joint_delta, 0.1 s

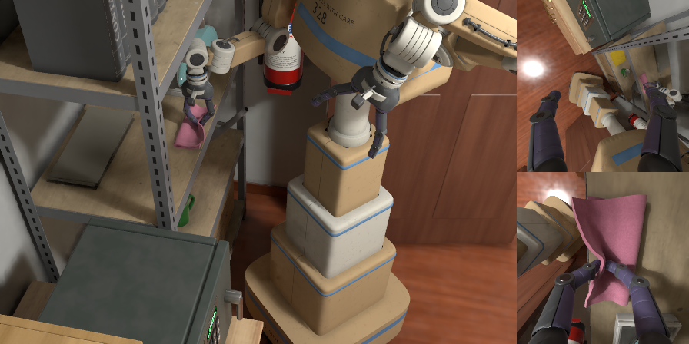R joints 6 6 -12 99 35 -105 23, 347 -282 983, 3 3 -100, 70 -71 0, 1, tips 0 -8 147, 0 9 148. L joints 152 62 -116 109 -84 40 -109, 350 339 1411, 22 -34 -91, 29 -87 39, 126, tips 0 75 146, 0 -74 147. Torso joints 749. Camera 1008 1009 2200, -40 -59 -70, -83 55 1

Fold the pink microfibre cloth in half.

R484549400535506525594499t500511495i500485494
